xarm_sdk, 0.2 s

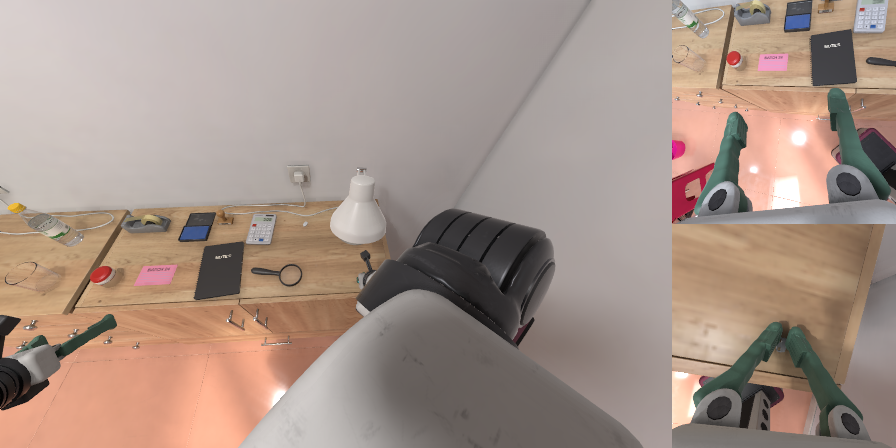R 224 -362 19, 34 -34 -87, -71 -70 0, 7. L 533 227 297, 61 -31 -73, -47 -88 -2, 100. Camera 99 -54 777, 39 -43 -81, -74 -67 0
right.set_servo_cartesian([224.1, -361.8, 18.7, -179.8, -29.1, -45.4])
right.set_gripper_position(61)
left.set_servo_cartesian([533.2, 226.8, 296.8, -178.6, -43.0, -29.0])
left.set_gripper_position(850)

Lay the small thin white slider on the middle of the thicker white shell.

right.set_servo_cartesian([203.6, -361.4, 17.6, -179.9, -29.0, -45.4])
right.set_gripper_position(73)
left.set_servo_cartesian([533.0, 226.8, 296.9, -178.5, -43.0, -29.0])
